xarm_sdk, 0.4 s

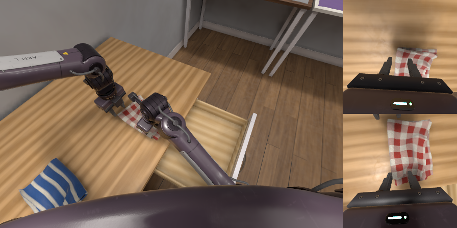R 450 53 900, 26 17 -95, 77 -63 10, 43. L 540 188 897, 8 -1 -100, 76 -64 7, 43. Base. Head -6 57. Camera 125 -5 1477, 54 -5 -84, -10 -100 0
right.set_servo_cartesian([450.3, 53.2, 899.8, 174.1, -17.4, 52.1])
right.set_gripper_position(330)
left.set_servo_cartesian([540.2, 188.4, 897.5, 175.8, -2.6, 50.0])
left.set_gripper_position(333)
base.move(0.0, 0.0, 0.0)
head.move(-5.7, 57.2)

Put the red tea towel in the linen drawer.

right.set_servo_cartesian([455.7, 63.2, 896.3, 177.2, -16.1, 49.7])
left.set_servo_cartesian([541.6, 186.8, 893.3, 175.5, -2.8, 50.0])
base.move(0.1, 0.0, 0.0)
